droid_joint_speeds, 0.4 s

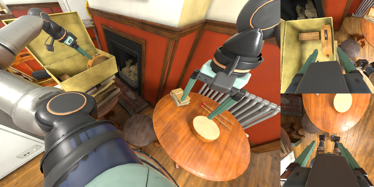R joints 110 1 -78 87 -70 102 -89, 342 61 1125, 0 0 -100, 0 -100 0, 80. L joints 73 122 -65 80 112 -76 -30, 230 704 1095, 49 9 -87, 18 -98 0, 66. Torso joints 356. Camera 93 58 1375, 45 49 -74, 74 -68 0

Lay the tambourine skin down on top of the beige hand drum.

[0.00, 0.00, 0.00, 0.01, 0.00, 0.00, 0.00, 0.00, 0.05, -0.12, -0.23, -0.04, 0.00, 0.19, -0.06, 0.18, 0.000]
